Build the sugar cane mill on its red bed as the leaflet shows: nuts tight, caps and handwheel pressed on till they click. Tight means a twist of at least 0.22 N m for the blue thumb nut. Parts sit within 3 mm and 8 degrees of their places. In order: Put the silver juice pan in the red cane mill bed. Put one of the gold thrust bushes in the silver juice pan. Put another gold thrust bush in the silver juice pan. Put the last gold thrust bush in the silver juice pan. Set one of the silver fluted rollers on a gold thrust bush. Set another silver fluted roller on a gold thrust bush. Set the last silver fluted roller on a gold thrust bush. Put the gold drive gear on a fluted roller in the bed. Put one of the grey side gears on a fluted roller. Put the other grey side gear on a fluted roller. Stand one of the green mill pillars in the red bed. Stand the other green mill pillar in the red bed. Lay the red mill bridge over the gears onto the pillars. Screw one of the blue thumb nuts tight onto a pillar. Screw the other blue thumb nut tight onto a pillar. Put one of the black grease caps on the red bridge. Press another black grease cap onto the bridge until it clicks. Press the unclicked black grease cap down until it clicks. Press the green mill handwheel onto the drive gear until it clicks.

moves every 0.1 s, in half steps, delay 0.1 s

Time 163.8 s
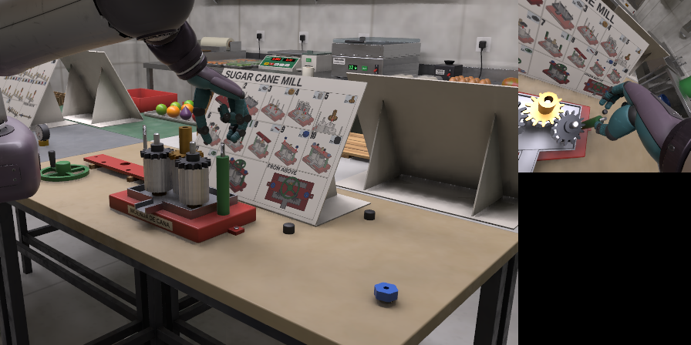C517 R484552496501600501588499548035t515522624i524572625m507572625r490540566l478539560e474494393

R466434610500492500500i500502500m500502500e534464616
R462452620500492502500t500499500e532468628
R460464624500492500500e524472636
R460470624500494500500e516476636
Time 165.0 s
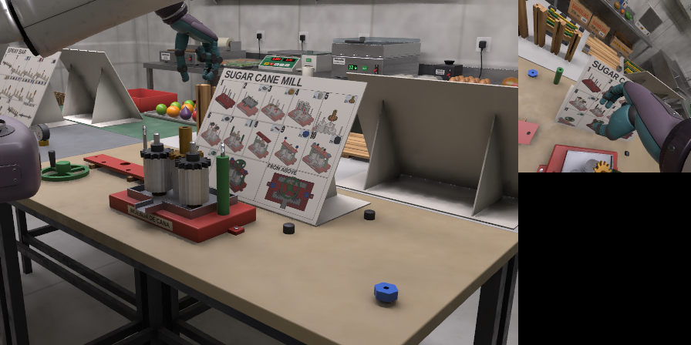C517 R467534559500600500581500559039t515520625i524574625m507574625r490540566l478539560e476485457

R494472628502494498500e454510614
R504472628502494500500e448514612
R510476628500494500500e440518610
R518482628502492500500e432522612
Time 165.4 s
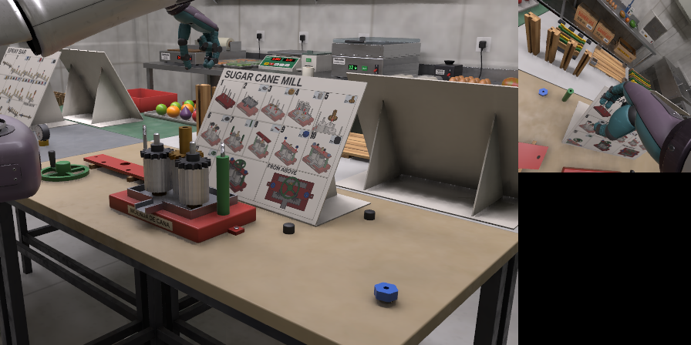C517 R467530581499600500579501562039t515520625i524574625m507574625r490540566l478539560e468487476

R520502622502492498500e428532608
R522532612502494498500e428548598
R518568590502496498500e442560580
R514600562e464566556
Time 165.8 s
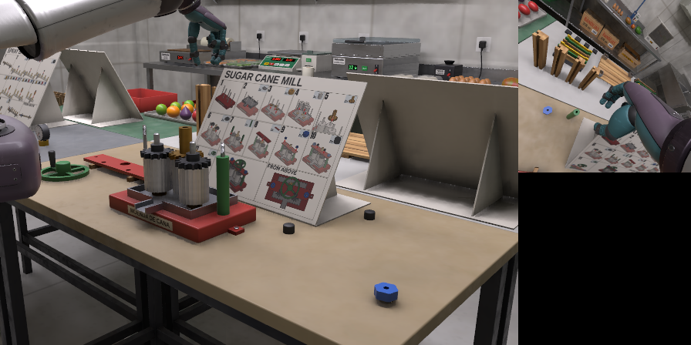C517 R470533601499600499576501565039t515520625i524574625m507574625r490540566l478539560e456494493

R508618534e488564530
R506624512e504562514
R502616502e510556502
R502600498e508550502
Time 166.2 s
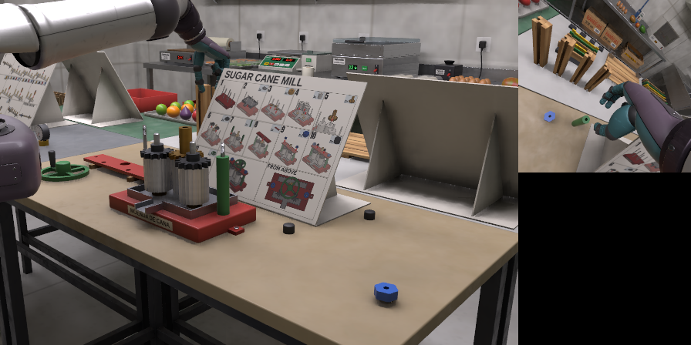C517 R471554606500600500576500565039t515520625i524574625m507574625r490540566l478539560e455504497

R500578496
R500556496
R498534496
hold
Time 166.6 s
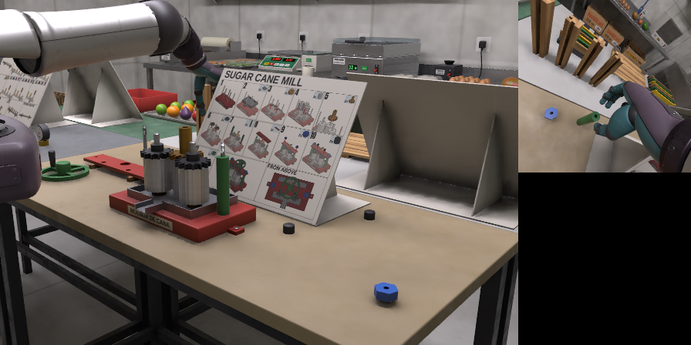C517 R471565606500600500576500565039t515520625i524574625m507574625r490540566l478539560e456509497

hold
hold
R500498496
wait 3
R500498496
hold
R500496494
hold
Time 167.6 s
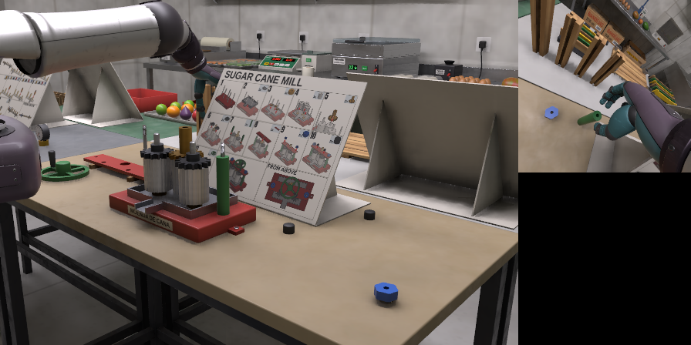C517 R471566606500600500576500565039t515520625i524574625m507574625r490540566l478539560e456509497

R500496496
hold
hold
R500518496500498500500
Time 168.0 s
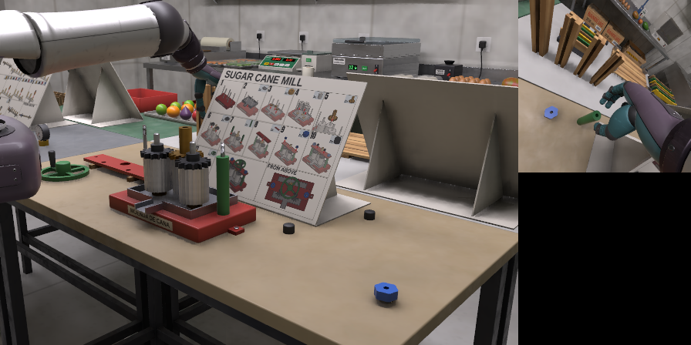C517 R471566606500600500576500565039t515520625i524574625m507574625r490540566l478539560e456509497

R500536496
R500556496
R500560496e498536506
R500552496e498536506
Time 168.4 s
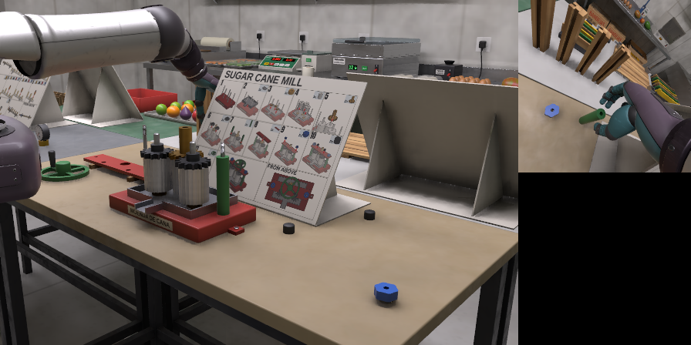C517 R472573606500600500576500565039t515520625i524574625m507574625r490540566l478539560e456513497

R500542496t500507500i500495500m500494500
R500524496t500513500i500488500m500488500
R500514496t500513500m500488500
Rt500511500i500488500m500489500
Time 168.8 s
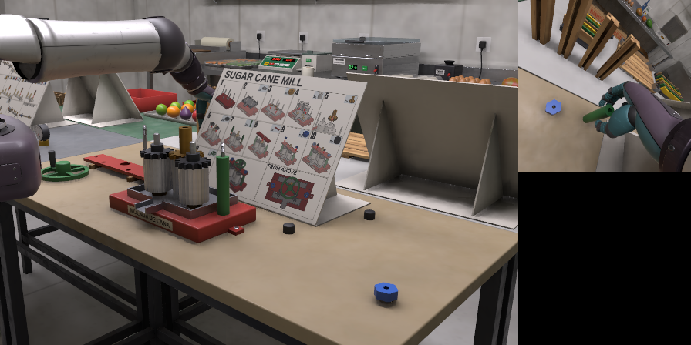C517 R472579606500600500576500565020t515530625i524564625m507564626r490540566l478539560e457516497

Rt501504499i499499500m500498499
Rt502511496i499497498m499496497r500500498l501501498
R498500498t502519493i498495497m499494496r500500497
Ri499493497m499492496l501501497
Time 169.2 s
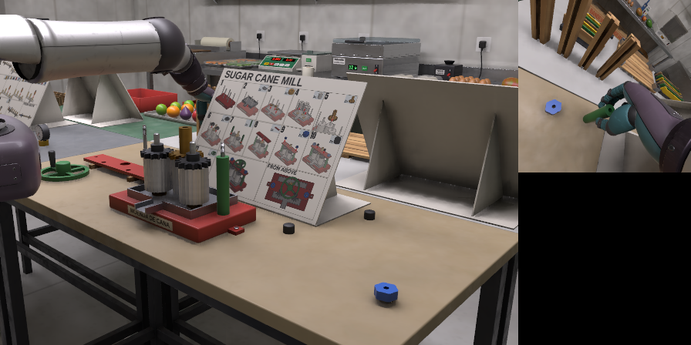C517 R472580606500600500576500565016t515532624i524564625m506563625r490540564l479540558e457516497

Rt501517494i498490497m500490496r500500497
Rr500500497l500500498
Rl500500498
Rr500500497l500500498
R498494496
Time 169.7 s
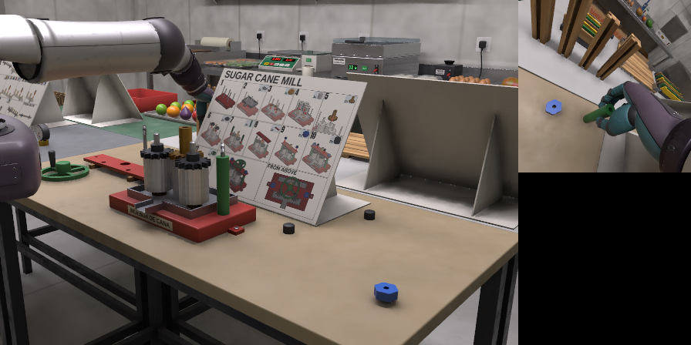C517 R472580606500600500576500565016t515532624i523563625m506562625r490540560l479540555e456516497

R498486496t500512497i499494499m500494498r500501497l500501498
R494472494l500501498
R480456486500498500500r500501498l500501498
R458444478500494500500r500501498l500501498
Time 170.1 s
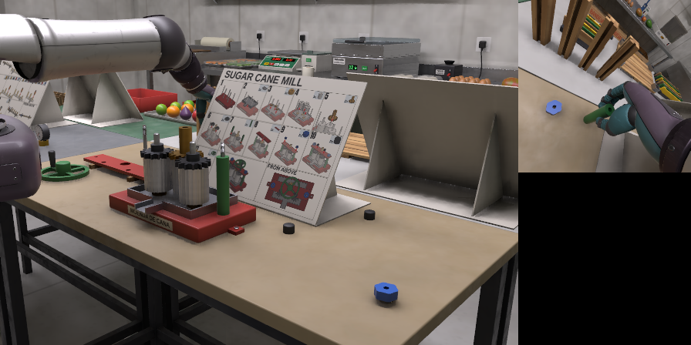C517 R471576605500600500576500566016t515532624i523563626m506563625r490541557l478541552e457514496

R432442464500490500500t500513496i499493498e524462476
R408444454500486500500t500515495i499492497m499492497r500501499e528464468
R396450444500484500500t500517494i499491497m499491497r500502499
R392450436500482500500t501518494
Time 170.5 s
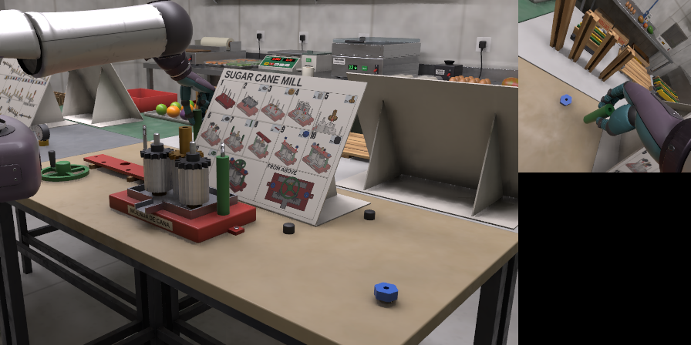C517 R457567599500600500571499571016t514532624i524563625m506563625r490542556l478542551e462507491

R400448426500482500500e528458460
R412446414498480502500t501517494m500491496e530460456
R432444402498480502500e538460440
R450440392498480502500e542458428
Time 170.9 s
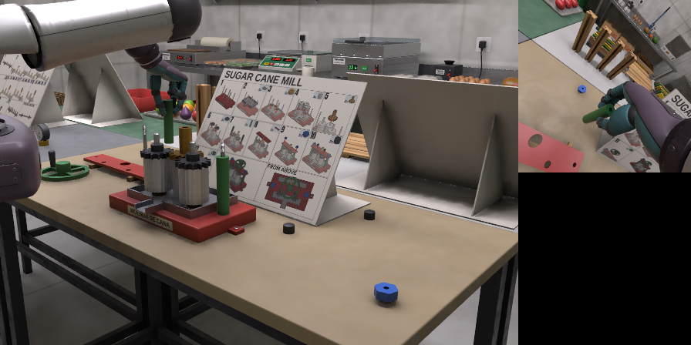C517 R442559586500600501563499578015t514532624i524563625m506562625r490543555l478542551e467500483

R470440384500482500500
R484440378498482500500
R498442376498482500500e544462394
R508444376498482502500e542470386
